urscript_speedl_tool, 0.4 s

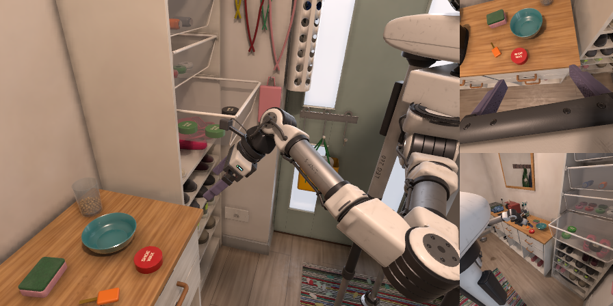R -37 423 615, -66 75 7, 14 3 99, 110. Camera 650, 0 48 88, 100 -1 0

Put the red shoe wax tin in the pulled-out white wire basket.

speedl(in_tool([0.010, -0.082, 0.163, 0.19, -0.05, -0.32]), a=5)
rq_move(0)
